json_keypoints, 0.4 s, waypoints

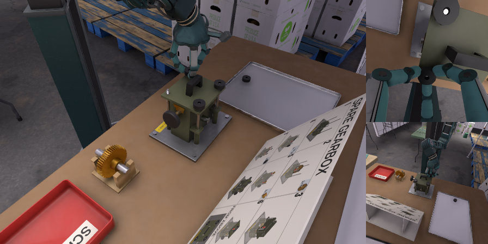R 263 -287 165, 0 0 -100, -89 -46 0, 23, tips 0 -20 148, 17 10 150, -17 10 150. Base. Camera 120 -893 571, 14 69 -70, 98 -19 1
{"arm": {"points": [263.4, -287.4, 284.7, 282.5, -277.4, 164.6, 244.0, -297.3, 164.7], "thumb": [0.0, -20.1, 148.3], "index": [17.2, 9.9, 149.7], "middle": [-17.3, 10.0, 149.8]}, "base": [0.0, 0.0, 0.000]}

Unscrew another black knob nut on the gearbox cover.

{"arm": {"points": [262.8, -286.2, 284.7, 283.3, -275.6, 164.7, 241.7, -296.8, 164.8], "thumb": [0.0, -22.4, 148.8], "index": [17.7, 9.9, 150.2], "middle": [-17.8, 10.0, 150.4]}}
